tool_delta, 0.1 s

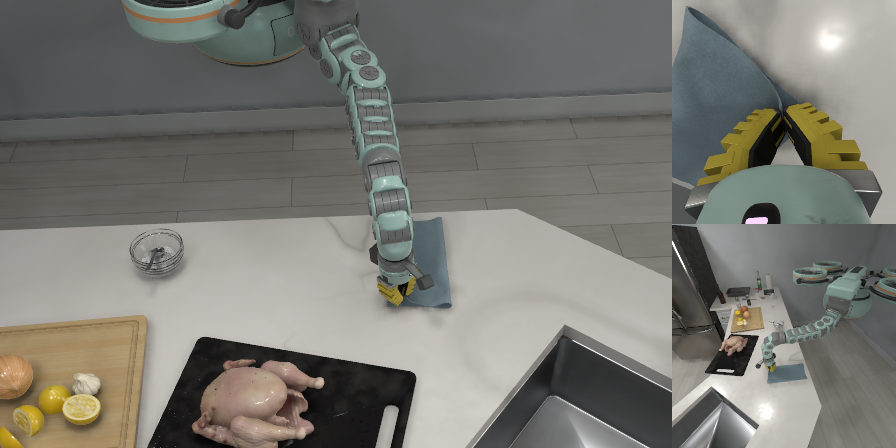R 82 1259 1185, 7 100 6, -68 9 -73, 0. Camera 1279, -2 67 74, 100 3 0

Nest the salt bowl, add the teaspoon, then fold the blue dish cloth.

R500500500500500500514
